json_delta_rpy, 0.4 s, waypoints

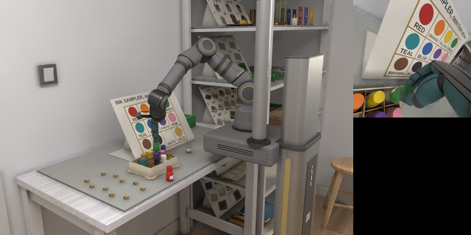R 348 289 122, -1 0 -100, 71 -71 0, 16, tips 12 23 104, 18 52 105, 4 53 105. Base. Camera -578 1282 559, 61 -75 -25, -78 -63 -2

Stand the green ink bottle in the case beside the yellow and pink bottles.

{"arm": {"position": {"x": 1.1, "y": -0.3, "z": -6.3}, "rotation": {"roll": 0.4, "pitch": -0.3, "yaw": -0.3}, "grip": 0.02, "thumb": {"thumb_x": 1.1, "thumb_y": 11.6, "thumb_z": -3.5}, "index": {"index_x": -0.2, "index_y": -7.4, "index_z": -2.5}, "middle": {"middle_x": 0.0, "middle_y": -3.6, "middle_z": -1.4}}, "base": {"forward": 0.0, "left": -0.1, "turn_left": 0.0}}
